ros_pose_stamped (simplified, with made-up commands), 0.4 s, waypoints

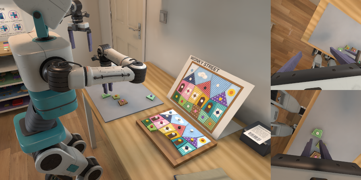R 355 -4 846, -1 -1 -100, 96 27 -1, 30. L 332 280 1045, 0 1 -100, 50 -87 0, 128. Base. Camera -94 -908 1451, 50 69 -52, 81 -59 0
right_pose: {position: {x: 0.3555, y: -0.0045, z: 0.8464}, orientation: {x: -0.603, y: -0.798, z: 0.004, w: 0.000}}
right_gripper: {position: 0.0304}
left_pose: {position: {x: 0.3322, y: 0.2799, z: 1.0448}, orientation: {x: -0.966, y: -0.260, z: -0.002, w: 0.002}}
left_gripper: {position: 0.1280}
base: {forward: 0.0000, left: 0.0000, turn_left: 0.000}

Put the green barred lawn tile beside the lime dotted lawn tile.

right_pose: {position: {x: 0.3515, y: 0.0278, z: 0.8341}, orientation: {x: -0.600, y: -0.800, z: 0.000, w: 0.000}}
left_pose: {position: {x: 0.3321, y: 0.2797, z: 1.0449}, orientation: {x: -0.966, y: -0.260, z: -0.002, w: 0.001}}
